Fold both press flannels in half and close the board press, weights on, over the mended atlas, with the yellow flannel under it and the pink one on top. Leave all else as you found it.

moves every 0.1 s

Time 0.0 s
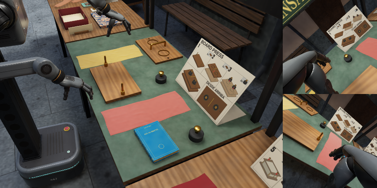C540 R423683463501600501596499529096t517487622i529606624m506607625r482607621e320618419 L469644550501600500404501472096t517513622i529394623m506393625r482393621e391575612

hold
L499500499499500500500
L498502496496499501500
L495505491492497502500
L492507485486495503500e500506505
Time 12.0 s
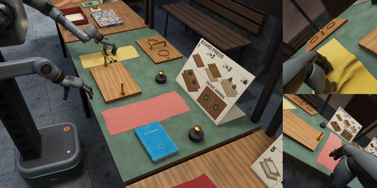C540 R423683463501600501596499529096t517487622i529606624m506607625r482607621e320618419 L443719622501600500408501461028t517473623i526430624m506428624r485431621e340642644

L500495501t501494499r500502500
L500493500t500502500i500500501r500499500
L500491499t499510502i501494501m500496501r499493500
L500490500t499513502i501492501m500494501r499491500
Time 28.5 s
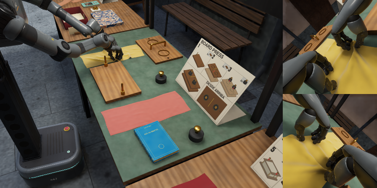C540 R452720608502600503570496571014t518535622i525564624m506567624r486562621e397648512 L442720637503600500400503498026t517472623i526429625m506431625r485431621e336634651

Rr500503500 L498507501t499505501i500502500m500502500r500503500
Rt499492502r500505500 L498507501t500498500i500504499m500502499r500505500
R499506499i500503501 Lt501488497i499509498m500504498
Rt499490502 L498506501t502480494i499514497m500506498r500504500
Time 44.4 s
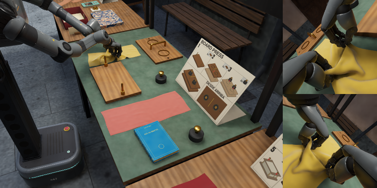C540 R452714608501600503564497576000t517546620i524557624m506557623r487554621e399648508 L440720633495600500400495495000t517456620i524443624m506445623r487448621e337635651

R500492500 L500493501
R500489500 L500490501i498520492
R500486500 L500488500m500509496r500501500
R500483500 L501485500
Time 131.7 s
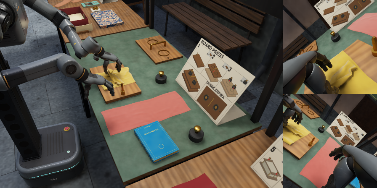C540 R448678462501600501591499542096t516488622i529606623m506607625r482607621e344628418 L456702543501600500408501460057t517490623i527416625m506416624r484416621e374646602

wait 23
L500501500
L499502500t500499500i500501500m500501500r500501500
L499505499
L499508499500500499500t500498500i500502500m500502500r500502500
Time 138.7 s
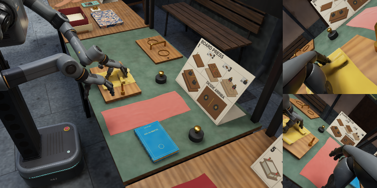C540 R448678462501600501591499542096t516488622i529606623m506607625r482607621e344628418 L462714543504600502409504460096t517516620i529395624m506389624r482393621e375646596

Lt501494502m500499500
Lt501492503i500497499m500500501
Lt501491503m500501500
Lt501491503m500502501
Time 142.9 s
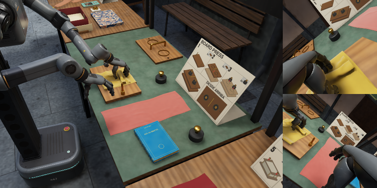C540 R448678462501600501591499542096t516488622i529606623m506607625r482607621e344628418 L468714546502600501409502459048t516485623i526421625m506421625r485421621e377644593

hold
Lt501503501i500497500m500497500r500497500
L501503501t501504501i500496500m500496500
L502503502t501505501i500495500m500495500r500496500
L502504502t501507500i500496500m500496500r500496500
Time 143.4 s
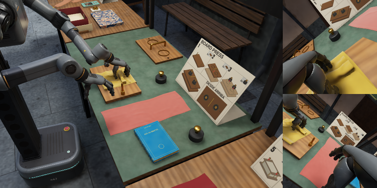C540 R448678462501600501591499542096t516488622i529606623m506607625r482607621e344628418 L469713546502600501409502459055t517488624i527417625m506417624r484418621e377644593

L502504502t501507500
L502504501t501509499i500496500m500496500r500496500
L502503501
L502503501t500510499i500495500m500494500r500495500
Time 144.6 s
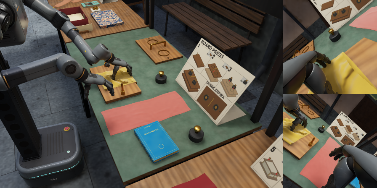C540 R448678462501600501591499542096t516488622i529606623m506607625r482607621e344628418 L470714547503600501409503459094t517509622i529399624m506398624r483402621e377643592

L497504499t500505499m500492500
L497504499t501506498i500497500m500491500r500495500
L496503499t501504498m500493499r500496500
L496504499t501505498i500496499m500492499r499494500
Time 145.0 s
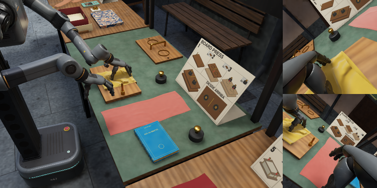C540 R448678462501600501591499542096t516488622i529606623m506607625r482607621e344628418 L468714546503600501409503459096t517514621i529396624m506390624r482396621e377644592

L497503500i500496499r500496500
L498503500t500500499
Lt500498500i500498499m500501500
Lt500496501
Lt501494502m500503500
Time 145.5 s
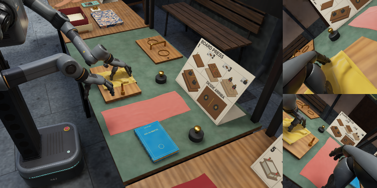C540 R448678462501600501591499542096t516488622i529606623m506607625r482607621e344628418 L468714546503600501409503459096t517515620i529394623m506386623r482393621e376644593

Lt501493503m500504501
Lt501493502m500505501
Lm500505501
Lm500506501
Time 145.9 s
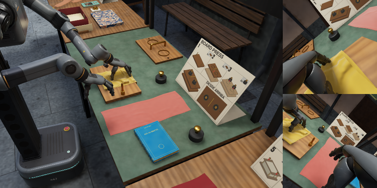C540 R448678462501600501591499542096t516488622i529606623m506607625r482607621e344628418 L468714546502600501409502459096t518509622i529395624m506390624r482393621e377644593

Lt500497501
Lt499499500i500498499m500506501
Li500499500m500506502
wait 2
Lt500498501m500505502
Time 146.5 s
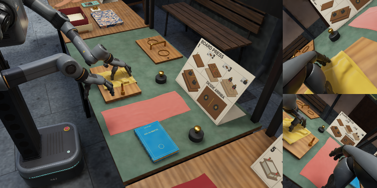C540 R448678462501600501591499542096t516488622i529606623m506607625r482607621e344628418 L468714546503600501409503459096t517509622i529394623m506392625r482393621e377644593

hold
Lm500506501
L499505501t500499500
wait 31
Lt499498500
hold
hold
Lt500499500m500505500
hold
hold
Lm500504501
hold
hold
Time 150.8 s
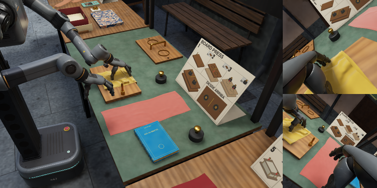C540 R448678462501600501591499542096t516488622i529606623m506607625r482607621e344628418 L468714546503600501409503459096t517509622i529394623m506393624r482393621e377644593

L500500501
L499498501m500504502
L499492501500500502500t500501501
L499484500t500504501m500501501
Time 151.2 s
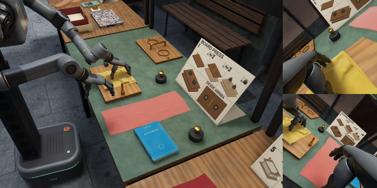C540 R449678462501600501591499542096t516488622i529606623m506607625r482607621e344629418 L468713546501600501409502459096t517508622i529394623m506397626r482393621e377644594

L500476500499500501500t500504500m500498499
L499471502m500496499
L496469505t500501500
L493467508e501496520
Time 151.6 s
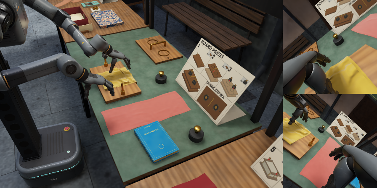C540 R448678462501600501591499542096t516488622i529606623m506607625r482607621e344628418 L466699547501600500409501459096t517512622i529394623m506394625r482393621e377643599

L489468511e499496523
L486470513
L485474514
L485477515
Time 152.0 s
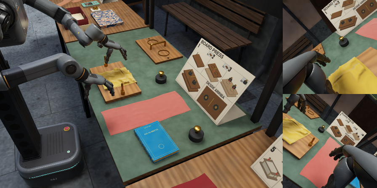C540 R448678462501600501591499542096t516488622i529606623m506607625r482607621e344628418 L461687553501600500409501459096t517513622i529394623m506393625r482393621e376642609

L487482513
L490487510
L493492507
L495495504
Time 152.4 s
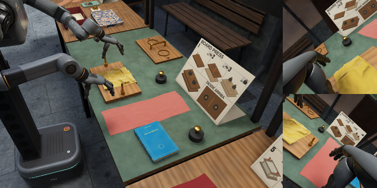C540 R448678462501600501591499542096t516488622i529606623m506607625r482607621e344628418 L457681557501600500409501459096t517513622i529394623m506393625r482393621e373643614

hold
hold
hold
L500500500
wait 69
L500500502500501500500
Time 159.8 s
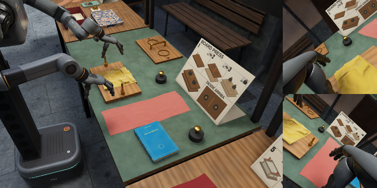C540 R448678462501600501591499542096t516488622i529606623m506607625r482607621e344628418 L456681557501600500409501459096t517513622i529394623m506393625r482393621e373643615

L501500503500503500500
L501500505500505500500
L502499508500507500500
L503500511500510500500
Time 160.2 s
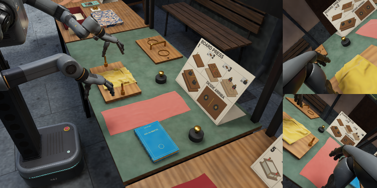C540 R448678462501600501591499542096t516488622i529606623m506607625r482607621e344628418 L457681560501600501405501467096t517513622i529394623m506393625r482393621e372642618

L503501513500512500500
L503502516500514500500
L503502517500515500500e492491523
L503503517500516500500
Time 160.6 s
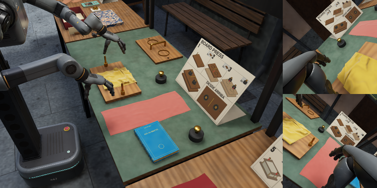C540 R448678462501600501591499542096t516488622i529606623m506607625r482607621e344628418 L459682566500600501401501488096t517513622i529394623m506393625r482393621e369640626

L503503517499516500500
L503503517499516500500
L503503517500515500500
L503504517500515500500
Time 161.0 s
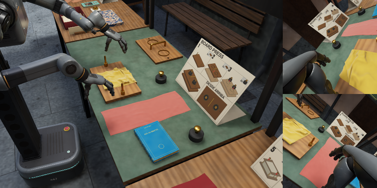C540 R448678462501600501591499542096t516488622i529606623m506607625r482607621e344628418 L460684573500600500401500512096t517513622i529394623m506393625r482393621e365636634

L502505517500516500500
L502506518500516500500
L501506517499516500500
L501506517499516500500
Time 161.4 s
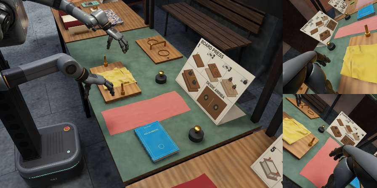C540 R448678462501600501591499542096t516488622i529606623m506607625r482607621e344628418 L461686581501600500407501536096t517513622i529394623m506393625r482393621e363632639

L501506517500516500500
L501508517500515500500
L501509517500515500500
L501510517500516500500
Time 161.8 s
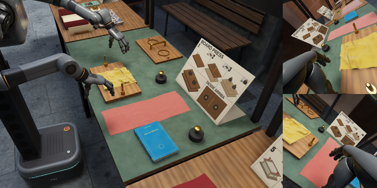C540 R448678462501600501591499542096t516488622i529606623m506607625r482607621e344628418 L461689587501600500416501554096t517513622i529394623m506393625r482393621e363627643

L501511517500516500500
L501512517500515501500
L501513517500515501500
L501512515500515500500
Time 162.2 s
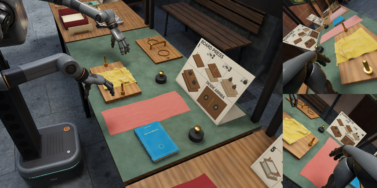C540 R448678462501600501591499542096t516488622i529606623m506607625r482607621e344628418 L461695595500600500433500574096t517513622i529394623m506393625r482393621e365625643

L500511514500514500500
L500510512500511500500e506499495
L499508509500509500500
L499506506500506500500
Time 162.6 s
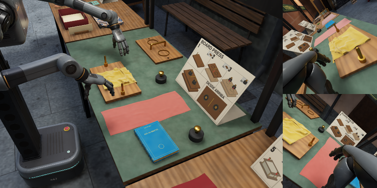C540 R448678462501600501591499542096t516488622i529606623m506607625r482607621e344628418 L461699600500600499446501584096t517513622i529394623m506393625r482393621e367625640

L500503503500503500500
hold
L500500501500501500500
hold
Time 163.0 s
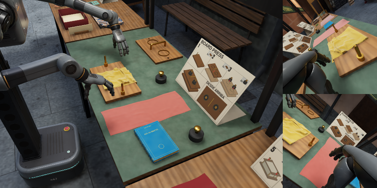C540 R448678462501600501591499542096t516488622i529606623m506607625r482607621e344628418 L461700600500600499447501585096t517513622i529394623m506393625r482393621e368625640

hold
hold
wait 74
R500500502r500499500 L499498499500499500500r500501500
R500500506t500501501i500498501m500498500r500498500 L499495497500498500500t500498501i500502501m500502500r500502500
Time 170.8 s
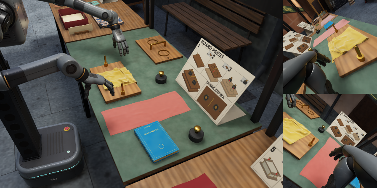C540 R448678462501600501591499542096t516488622i529606623m506607625r482607621e344629418 L461699600500600499447501585096t517513622i529394623m506393625r482393621e368625640

R499500511500499500500 L499491494500496500500r500502500
R499501516500498500500t500504501i500496501m500496500r500496500 L498487490500494500500t500496501i500504501m500504499r500504500
R499502521500496500500i500497501 L498482487500491500500m500503500
R499502526500496500500t500505502i500495501r500499500 L497479483500489500500r500501500
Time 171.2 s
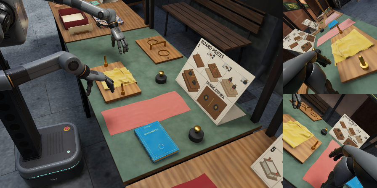C540 R448679470501600501589499546095t516491623i529602624m506603625r482602622e346630418 L461693595500600499438501578093t517509623i528401626m506397624r482397621e366623643

R499503530500496500500t500502501i500498501r500496500 L495478480500487500500t500497501i500499499r500504500
R500503533501495500500t500508502i500495501m500498500r501494500 L493480478500486500500t500491502i500499500m500502500r501506500
R500504532501495500500t500499500i500498500r500500499 L492486477500486500500t500496501i500497499r500501500
R499504530500495500500t500502499i500497499m500495500r500497500 L492492477500485500500t500496500i500499499m500505500r500504500
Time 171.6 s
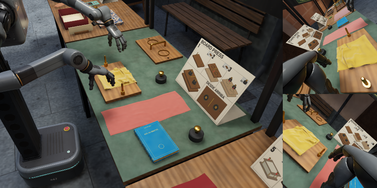C540 R448680484501600501585499552087t517495624i528597625m506601624r483599621e353633420 L458685586500600500423500564086t517503624i528402626m506399625r483401621e363621646

R499505528500495500500t500501499i500498499m500495500r500496500 L490498476500485500500t500498499i500500499m500505500r500504500
R500505526500496500500t500503500i500497500m500495500 L489501475500485500500i500502498m500505500r500504500
R501505523500496500500t500504500i499495500m500495500r500496500 L487502475500485500500t500497500i500504498m500505500r500504500
R501505522500496500500t500505500i499495500m500495500r500496500 L486502474500485500500t500496500m500505500r500504500e498516492
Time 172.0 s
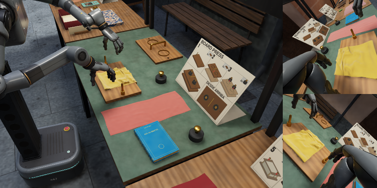C540 R448683495500600500582500558078t517499624i528593625m506595624r483594621e359637423 L453685575500600500411500545077t517500624i528408625m506406625r483406621e361627644

R501505522500497500500i500496500m500495500r500496500 L485502475500485500500t500495500i500501499m500505500r500504500
R501505522500497500500t500504500i500495500m500495500r500496500 L484503475500485501500i500504500m500505500r500504500
R500506521500496501500t500504500i500495500m500495500r500496500 L483505475500485501500t499496500i500505500m500505500r500504500
R500507522500496501500t500507500i500495500m500495500r500496500 L483505474500485500500t499496500m500505500r500504500
